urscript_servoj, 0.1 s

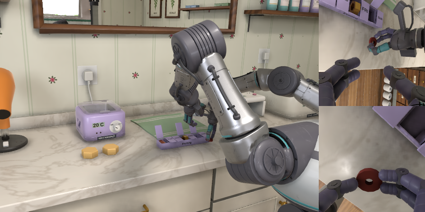R joints 119 -11 20 53 -5 -64 68, 432 -20 837, -1 16 -99, 68 -72 -12, 19, tips 0 -19 85, 8 12 85, -8 12 86. L joints 157 18 17 114 34 -20 73, 376 73 943, 42 -58 -70, 1 -77 64, 24, tips 0 18 96, 8 -17 96, -8 -17 97. Torso joints 197. Camera -358 587 1224, 86 -44 -27, -45 -89 3
servoj([2.0717, -0.1876, 0.3552, 0.9184, -0.0800, -1.1137, 1.1834]) # right
rq_move(195) # right
set_thumb([0.000, -0.019, 0.085]) # right
set_index([0.008, 0.012, 0.085]) # right
set_middle([-0.008, 0.012, 0.086]) # right
servoj([2.7399, 0.3205, 0.2958, 1.9846, 0.6016, -0.3459, 1.2669]) # left
rq_move(183) # left
set_thumb([0.000, 0.018, 0.096]) # left
set_index([0.008, -0.017, 0.096]) # left
set_middle([-0.008, -0.017, 0.097]) # left
set_torso([0.197])

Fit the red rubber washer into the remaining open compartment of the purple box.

servoj([2.1285, -0.0299, 0.4787, 1.0524, -0.0835, -1.0545, 0.8672]) # right
rq_move(240) # right
set_thumb([0.000, -0.013, 0.082]) # right
set_index([0.008, 0.008, 0.083]) # right
set_middle([-0.008, 0.008, 0.084]) # right
servoj([2.7313, 0.3026, 0.3152, 1.9810, 0.6134, -0.3326, 1.2756]) # left
rq_move(181) # left
set_index([0.008, -0.018, 0.096]) # left
